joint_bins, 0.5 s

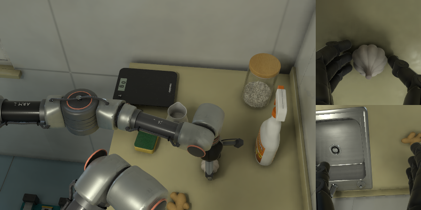R joints 108 -1 -71 51 93 -115 -34, 669 -32 292, 0 0 -100, 0 100 0, 126, tips 0 -75 145, 23 74 147, 0 74 147, -23 74 147. L joints 88 13 -84 29 82 -85 105, 809 324 21, 11 0 -99, 0 -100 0, 58, tips 0 42 145, 23 -35 147, 0 -34 147, -23 -35 147. Torso joints 653. Base. Camera 745 -284 1101, -9 60 -79, 99 12 -2

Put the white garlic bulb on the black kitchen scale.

128 128 128 128 128 128 128 255 128 128 128 128 128 128 128 128 128 128 128 128 128 128 128 128 128 128 128 107 128 128 127 128 135 128 128 129 128 128 134 128 128 128 128 128
